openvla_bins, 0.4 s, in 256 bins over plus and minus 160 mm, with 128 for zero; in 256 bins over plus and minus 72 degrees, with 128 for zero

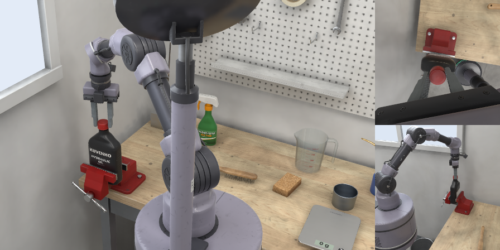R -287 -8 1833, -4 85 53, 99 8 -6, 38. Camera 1228, 3 -86 -51

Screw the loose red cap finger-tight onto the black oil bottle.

129 129 128 125 129 127 66
